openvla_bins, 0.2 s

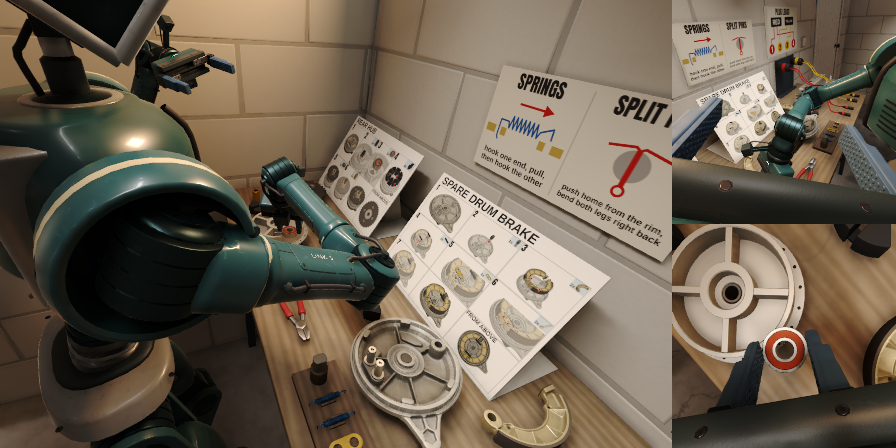R -122 9 876, -2 54 84, 99 13 -6, 41. L -277 -317 724, 80 42 -42, -60 60 -54, 110. Base. Camera 1454, 7 -84 -54

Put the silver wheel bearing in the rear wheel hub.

111 110 154 130 106 114 67 128 128 128 128 128 128 255 128 128 128
